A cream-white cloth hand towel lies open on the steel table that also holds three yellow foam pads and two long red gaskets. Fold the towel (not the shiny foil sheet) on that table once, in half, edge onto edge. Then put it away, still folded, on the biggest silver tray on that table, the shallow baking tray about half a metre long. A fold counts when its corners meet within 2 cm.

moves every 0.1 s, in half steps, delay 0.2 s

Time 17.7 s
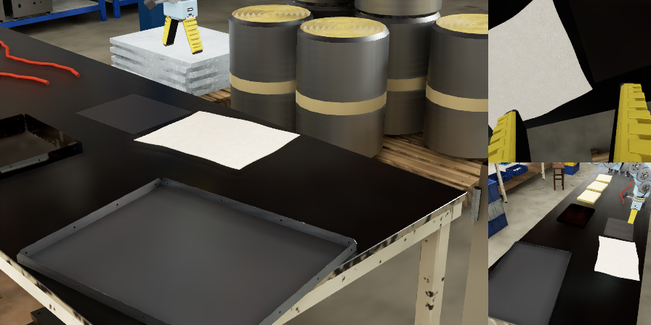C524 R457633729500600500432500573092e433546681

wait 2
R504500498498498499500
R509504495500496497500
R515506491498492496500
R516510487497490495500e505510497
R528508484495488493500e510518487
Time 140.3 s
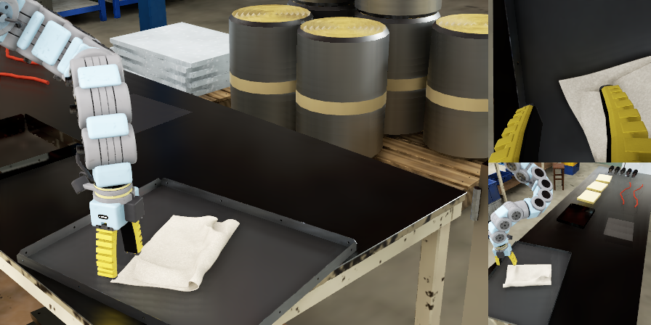C524 R443674531500600500535500593066e427601586

hold
R498500506500514500460
R497500513501528498460
R499500514502534497460e501490508
R499502512502536497474e495496506
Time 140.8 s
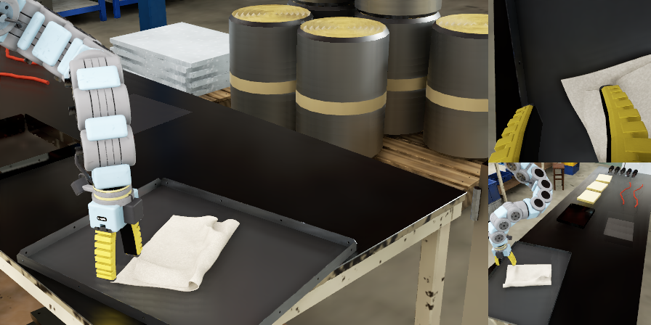C524 R442674531500600500540500592063e427601586

R498502509501534498500e499496504
R499502507504534498500e498498503
R500502503502534497500e494504501
R500504503501534498500
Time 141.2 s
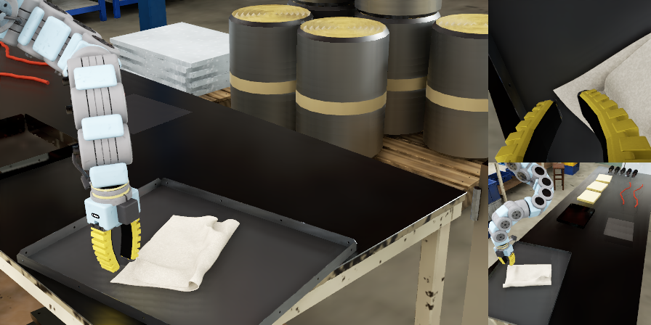C524 R442675534502600501560498580023e427599588

R502506504502534497500e500500500
R503508500502534497500e494506498
R500514497501534498500e501506496
R502522497501530498500e501512496
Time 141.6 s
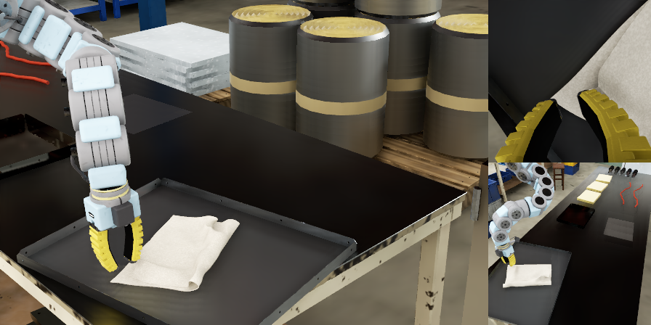C524 R442676535504600502578496562023e426599588

R501528498500518500500e491524495
R498528499500506500500e488524496
R500518503
R499504502500500500500
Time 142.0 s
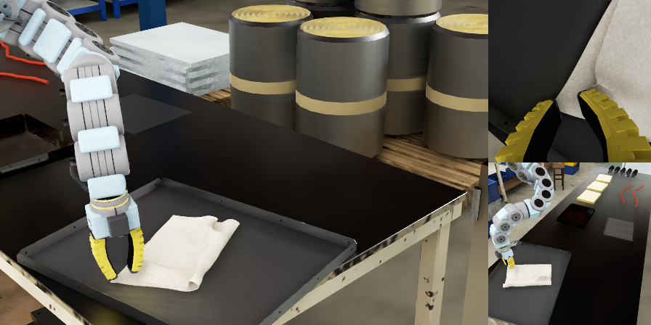C524 R442680534505600502591494541023e426603587

hold
R499504502
R497504500500500500490
R491504498501500498490
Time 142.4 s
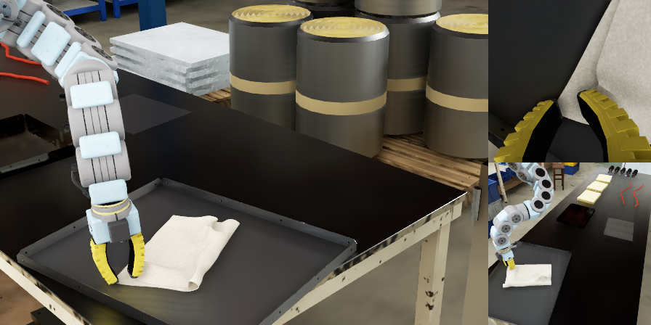C524 R442682534506600502591494540022e425604587

R482506494504500495490
R478506493504498495492
R478506493502498497500
R487504497501500498497
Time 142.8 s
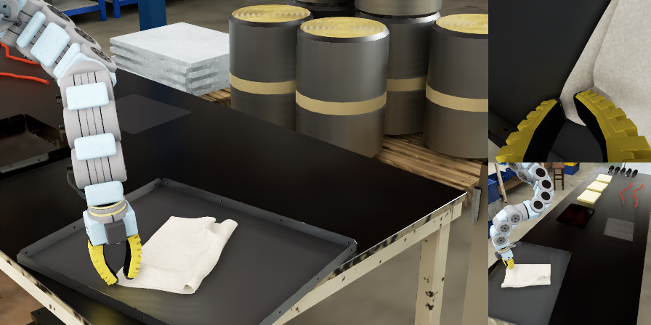C524 R441682533507600503591492540013e424605586

hold
R499502502500500500506
hold
hold
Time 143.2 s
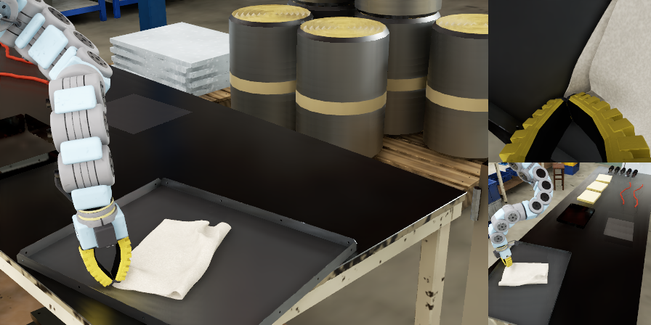C524 R438683532509599504591490540000e422606585

hold
R499504502500498500500
hold
hold
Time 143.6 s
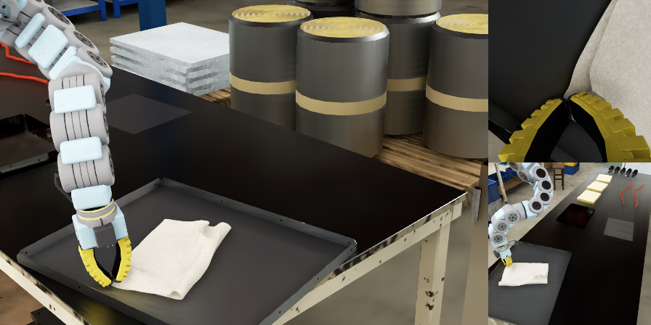C524 R438683532509599504591490540002e422606585

R499494502
R498486503
R500488503
hold
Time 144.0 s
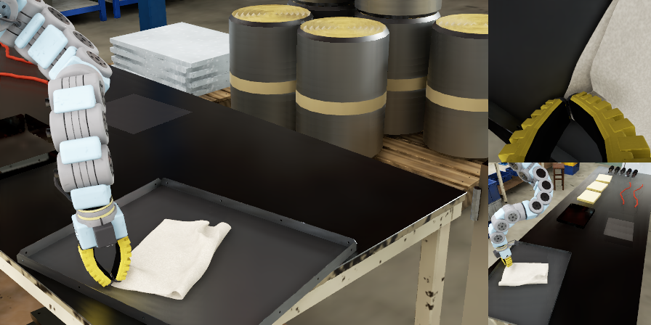C524 R438682532509599504591490540003e422606585

hold
hold
R498480499500498500540
R500460500500492500540e502482501
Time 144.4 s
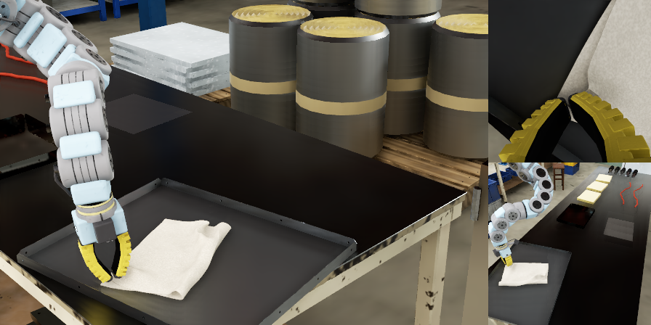C524 R438681532509599504591490540003e422605585

R503466500499482502540e507482501
R504482501498472503540e511488499
R504488498496466505532e514490498
R507488498498466503500e514490498
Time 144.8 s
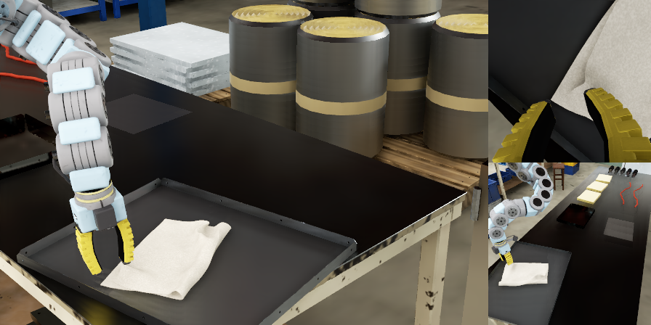C524 R438674532508600504587491549047e422602585

R510490497498468503500e507498498
R510492497498468503500e506498499
R511494499498466503500e513494500
R512496497498466503500e510498500
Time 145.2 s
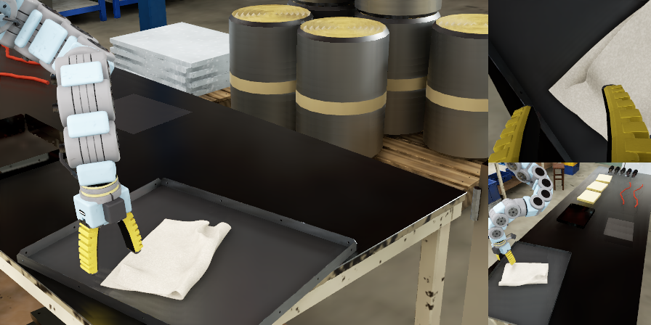C524 R439672532505600503572495570070e424600585

R514496498498468503500e509498502
R514498498496468505500e513494503
R517500498498466503500e510498500
R518500496498470503500e510500500
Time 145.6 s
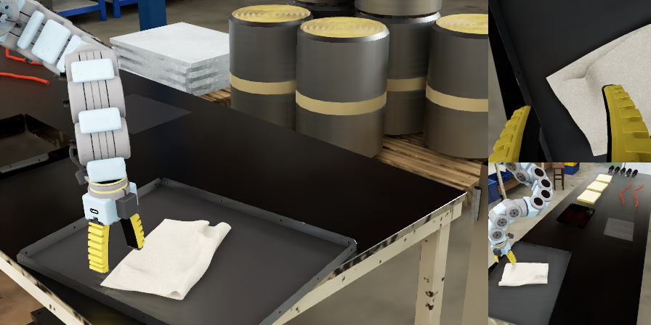C524 R442671531502600501552498586070e427600585

R511498496497482500500e507498501
hold
hold
R501500498500500500500
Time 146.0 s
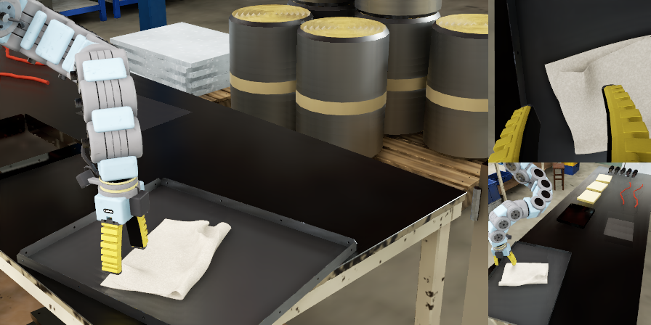C524 R445671531500600500535500594070e429599585

R503500500500498500500
R504498498500484500500
R506498499500470500500e501500498
R507498498500464500500e510492500
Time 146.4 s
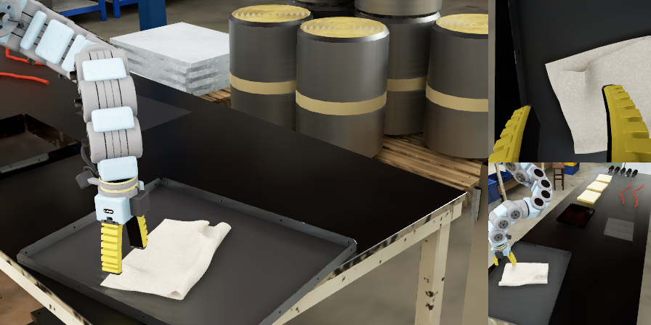C524 R446671531500600500533500594070e429599585

R510496500500464500500
R507496498500464500500e508494499
R507498498500464500500e511490499
R510498500500464500500
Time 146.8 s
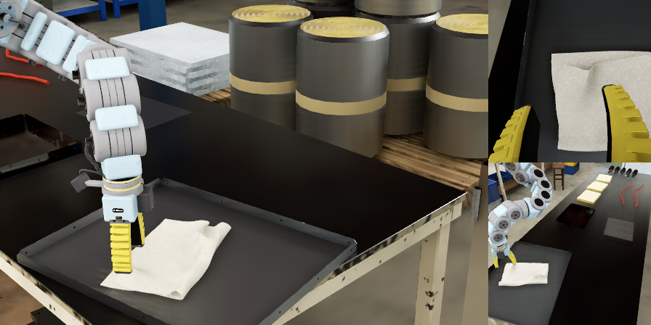C524 R447670530500600500506500600070e430600585

R508496499500464500500e501500498
R507496498500464500500e510492500
R508498499500464500500
R506498499500464500500e500504497
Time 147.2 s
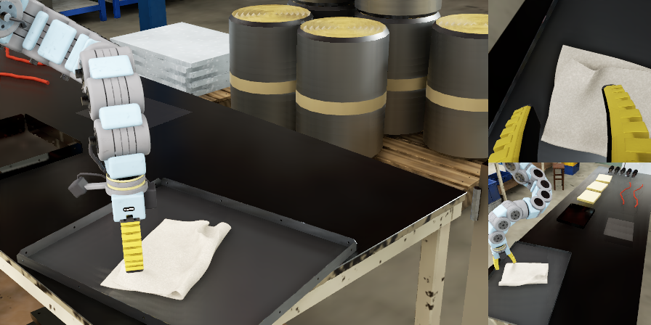C524 R449669530500600500478500598070e431599584

R506498499500464500500e508492499
R507498501500464500500
R508498499500462500500e501504496
R507498498500462500500e510494497
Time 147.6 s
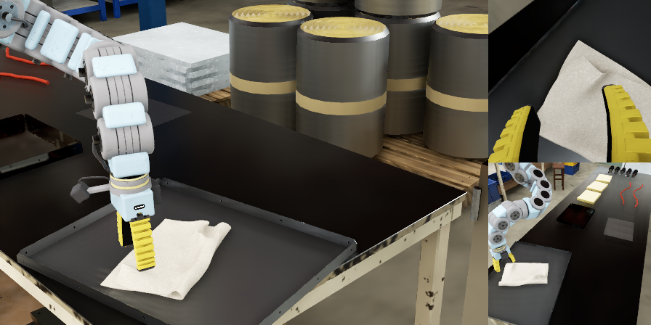C524 R451669530500600500452500588070e432598584

R508496499500464500500e511492499
R509496502500464500500
R507498501500464500500e504500498
R508498499500464500500e511492499
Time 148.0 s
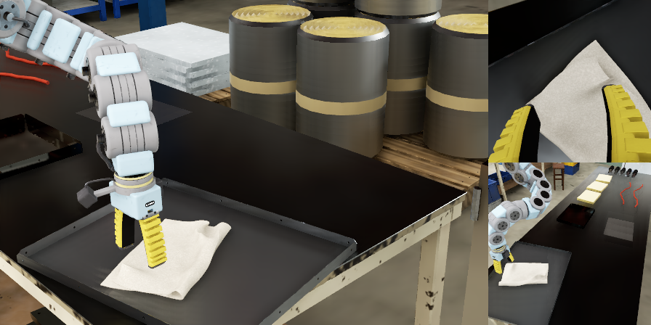C524 R452668529500600500429500571070e434598583

R510496497500464500500
R507496498500464500500
R506498499500466500500e502502497
R506498499500480500500
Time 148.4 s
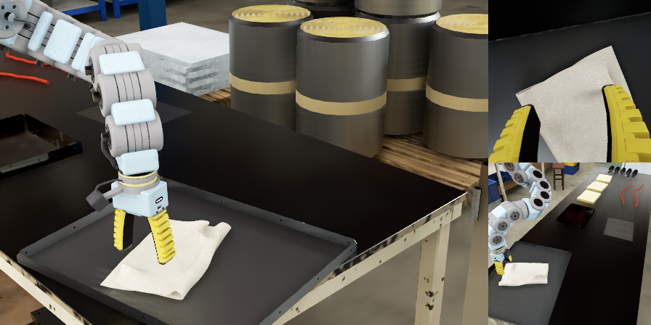C524 R454667529500600500412500548070e434598583

R504498498500494500500
R500500500
hold
R503502500
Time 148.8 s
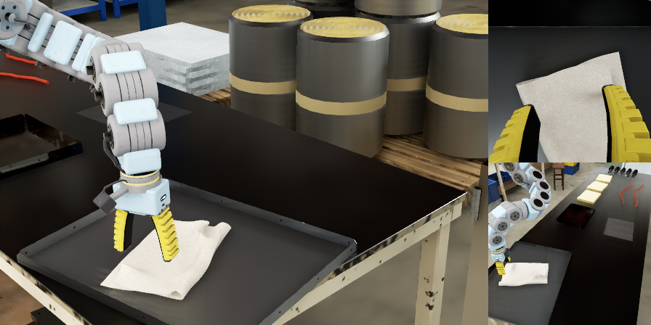C524 R455667529500600500407500536070e435598582

R516504492
R530506488
R534508486
R528508487e521498483
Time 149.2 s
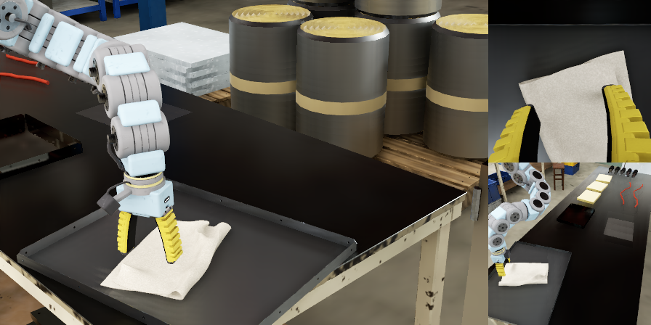C524 R457668528500600500407500537070e435598582

R515504494
hold
hold
R500500500
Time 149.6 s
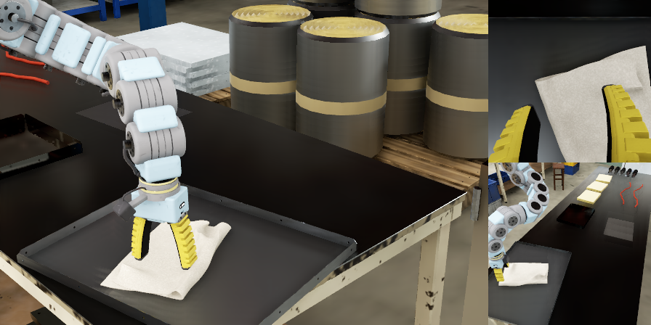C524 R463669526500600500407500537070e440598578

R497500500500500500460
R475502506500502500460
R450504512500502497460
R432510518498502496461
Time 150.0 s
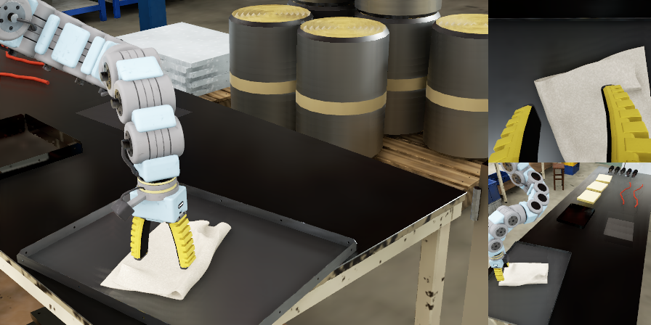C524 R462669526500600500407500537063e439598578

R428512517498504496500e454502532
R427520519498504496500e454502532
R436528516495502496500e454508530
R454538512497500498500e465514521
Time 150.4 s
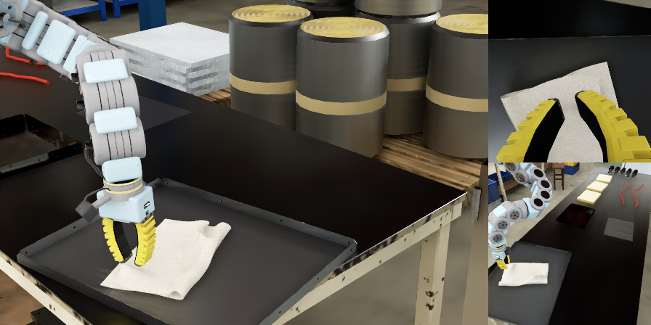C524 R447671530504600499408504539018e430599584

R475542509498500496500e481516511
R490536503
R495528503
R501514498
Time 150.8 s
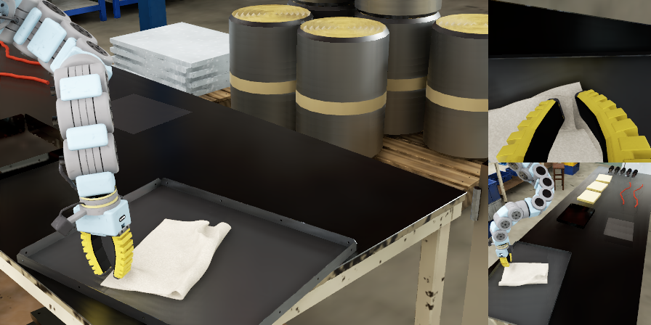C524 R438680532507600498408508540018e423602588

R501504498
hold
hold
R496504502498500499491
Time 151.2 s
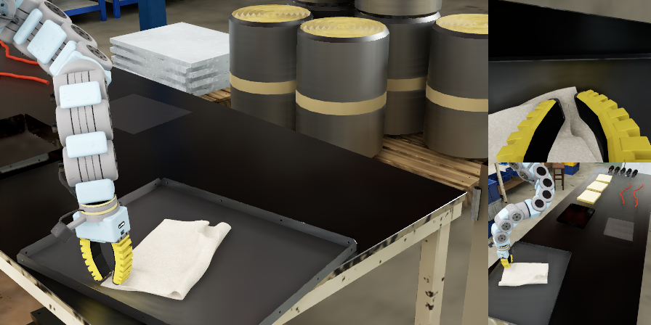C524 R438682532507600498409507540017e422604589

R489504504497500498491
R485506506498500496491
R486504504498500496495
R489504504
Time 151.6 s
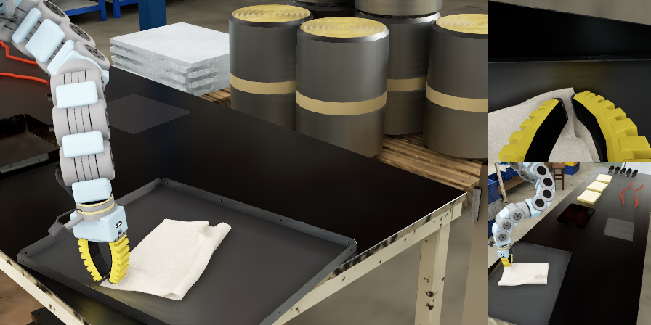C524 R436683533509600496409509540009e421604590

hold
hold
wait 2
R499494502
R499486502e506488502
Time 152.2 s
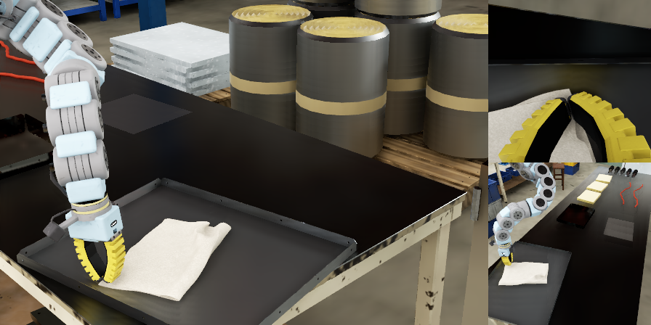C524 R435683534510599496409511540002e419604591

R498488499
hold
hold
hold
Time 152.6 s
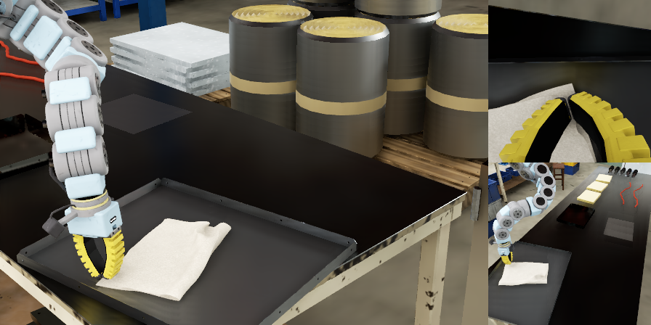C524 R435681534510599496409511540002e419603591

R500480500502500501540e489498501
R502460504502498504540
R510462513504496511540
R517472521508494516540
